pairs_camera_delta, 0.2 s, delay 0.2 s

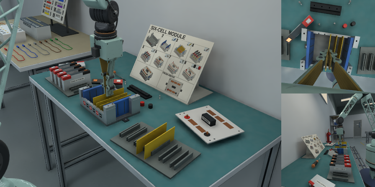R -137 -12 1266, 0 88 47, 63 36 -69, 2. Camera 668, 0 -89 -46

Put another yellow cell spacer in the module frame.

position x=+0 y=+8 z=+4 grip=-2
